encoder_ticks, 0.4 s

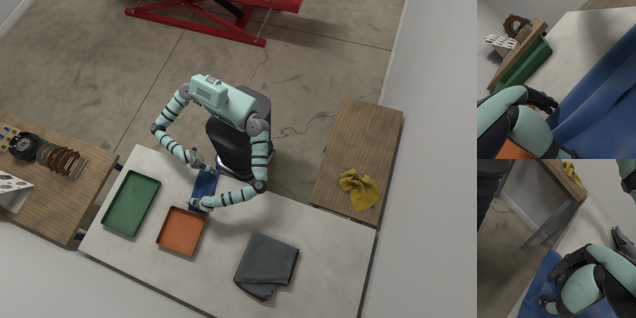R joints 71 34 -61 109 -123 75 141, 392 52 23, -1 -1 -100, -17 99 -1, 25, tips 13 21 104, 18 57 105, 4 60 105. L joints 72 51 -60 82 114 -59 -18, 594 111 18, 2 -6 -100, -34 94 -7, 76, tips 13 5 104, 18 -84 106, 3 -84 106. Torso joints 174. Base. Camera 639 628 1580, -24 -28 -93, -55 83 -10
2854,2431,1354,3290,654,2906,3650,25,13,21,104,18,57,105,4,60,105,2872,2628,1364,2983,3340,1377,1840,76,13,5,104,18,-84,106,3,-84,106,174,0,0,2048

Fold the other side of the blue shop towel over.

2847,2429,1351,3283,652,2900,3644,24,13,20,104,18,59,105,3,58,105,2872,2627,1364,2983,3340,1377,1840,76,13,5,104,18,-84,106,3,-84,106,174,0,0,2048
